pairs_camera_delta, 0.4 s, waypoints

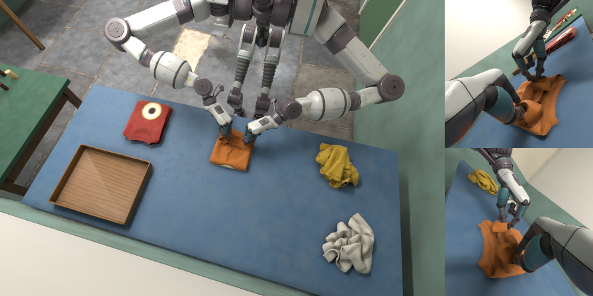R 10 -64 1120, 5 75 66, 57 52 -64, 0, tips 23 49 152, 24 71 154, 9 55 79. L 126 -30 1102, -31 66 69, 84 -15 52, 0, tips 22 -48 152, 25 -69 154, 9 -56 79. Base. Camera 1053, -2 -40 -92

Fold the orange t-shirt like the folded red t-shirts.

R: position x=-5 y=-5 z=-47 rotation rx=+3.6 ry=+1.0 rz=-0.5 thumb thumb_x=+1 thumb_y=+20 thumb_z=-8 index index_x=+3 index_y=-19 index_z=-8 middle middle_x=+0 middle_y=+0 middle_z=+0 | L: position x=-6 y=-5 z=-45 rotation rx=+3.6 ry=+1.0 rz=-0.5 thumb thumb_x=+2 thumb_y=-20 thumb_z=-7 index index_x=+4 index_y=+21 index_z=-9 middle middle_x=+0 middle_y=+0 middle_z=+0 | base forward=+0 left=+0 turn_left=+0.0
